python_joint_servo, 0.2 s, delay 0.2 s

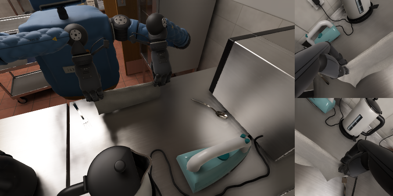R joints 118 5 -88 101 82 -94 97, 450 67 134, -16 0 -99, 99 -3 -16, 0, tips 17 37 124, 24 49 125, 6 47 124, -13 48 121. L joints 76 63 -38 126 76 -105 50, 455 304 135, -17 0 -99, -99 2 17, 0, tips 16 -38 124, 24 -51 125, 6 -48 124, -13 -48 121. Torso joints 285. Camera 903 107 553, -65 23 -72, 34 94 -1
right.servo_j([2.054, 0.080, -1.537, 1.758, 1.433, -1.636, 1.694])
right.gripper.move(0.000)
right.move_thumb(0.017, 0.037, 0.124)
right.move_index(0.024, 0.049, 0.125)
right.move_middle(0.006, 0.047, 0.124)
right.move_ring(-0.013, 0.048, 0.121)
left.servo_j([1.328, 1.096, -0.671, 2.196, 1.332, -1.837, 0.880])
left.gripper.move(0.000)
left.move_thumb(0.016, -0.038, 0.124)
left.move_index(0.024, -0.051, 0.125)
left.move_middle(0.006, -0.048, 0.124)
left.move_ring(-0.013, -0.048, 0.121)
torso.move(0.285)

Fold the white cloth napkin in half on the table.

right.servo_j([1.936, 0.074, -1.591, 1.561, 1.399, -1.546, 1.515])
right.move_thumb(0.022, 0.070, 0.108)
right.move_index(0.022, 0.029, 0.115)
right.move_middle(0.006, 0.038, 0.120)
right.move_ring(-0.013, 0.049, 0.121)
left.servo_j([1.300, 0.986, -0.788, 1.985, 1.215, -1.782, 0.769])
left.move_thumb(0.021, -0.073, 0.107)
left.move_index(0.022, -0.031, 0.116)
left.move_middle(0.006, -0.039, 0.119)
torso.move(0.284)
